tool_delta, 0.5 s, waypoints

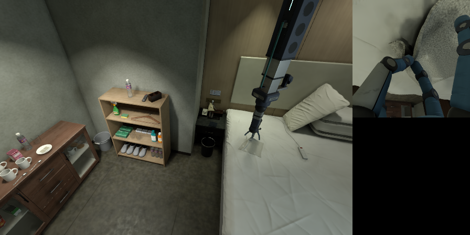R 1010 1475 1549, -15 97 -19, -37 -23 -90, 0, tips 0 -5 147, 90 0 145, 0 9 148, -90 0 145. Base. Camera 1529, 0 60 80, 100 0 0

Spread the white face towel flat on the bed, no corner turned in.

R509528510505500500500t500528479i501500499m500460467r499500499 B500500500
